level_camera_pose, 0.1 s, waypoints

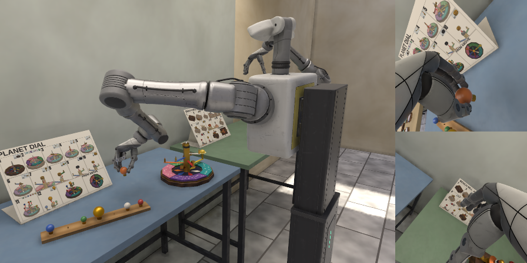R 335 90 1670, 0 100 0, -80 0 60, 104, tips 9 -10 133, 25 112 135, 7 113 135, -11 113 131. L -331 473 1141, -13 92 -36, 95 2 -30, 26, tips 15 -29 134, 26 -72 135, 7 -72 135, -11 -47 60. Base. Camera 611, 0 26 97, 100 1 0
R584522668500600500420500560104t500500500i500500500m500500500r500500500 L417618535487592464595502470026t500500500i500500500m500500500r500500500 B500500500

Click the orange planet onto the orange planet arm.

R584522667500600500420500560104 L425616549488592464596502474012t501492499i499504499m500504499 B500499500
